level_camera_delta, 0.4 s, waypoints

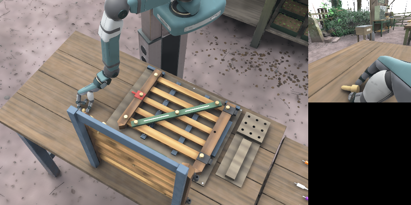R -346 1383 823, -13 70 -70, -98 0 18, 9, tips 15 30 125, 15 64 126, 6 44 74. Base. Camera 1397, 0 85 53, 100 0 0

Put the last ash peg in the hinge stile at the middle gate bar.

R500500500500500500491t500508498i501492498m500500498 B501500501
